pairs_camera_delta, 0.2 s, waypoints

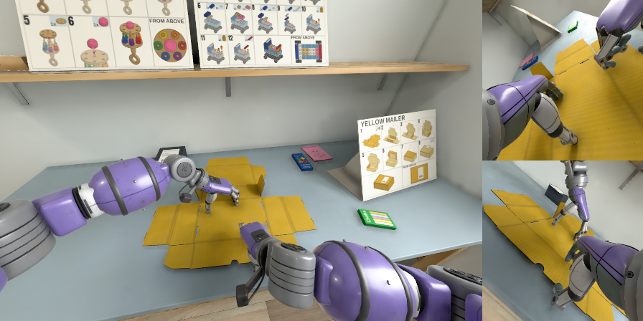R 21 254 453, -5 74 68, -34 -65 68, 34, tips 17 12 109, 16 79 108, 6 43 74, -10 40 66. L -67 162 568, -1 80 59, -93 21 -30, 84, tips 15 2 125, 21 -97 125, 3 -98 125, -12 -97 122. Base. Head -6 35. Camera 478, 0 -82 -58

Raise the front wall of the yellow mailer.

R: position x=-1 y=-13 z=+2 rotation rx=+2.8 ry=-1.4 rz=+0.1 grip=-9 thumb thumb_x=-3 thumb_y=+8 thumb_z=-4 index index_x=+0 index_y=+0 index_z=+0 middle middle_x=+0 middle_y=+0 middle_z=-1 ring ring_x=+0 ring_y=+1 ring_z=+0 | L: position x=-1 y=+16 z=+3 rotation rx=-2.3 ry=-0.4 rz=+2.4 grip=-2 thumb thumb_x=+0 thumb_y=+0 thumb_z=+0 index index_x=+0 index_y=+0 index_z=+0 middle middle_x=+6 middle_y=+5 middle_z=+2 ring ring_x=+0 ring_y=+1 ring_z=+0 | base forward=+0 left=+0 turn_left=+0.0
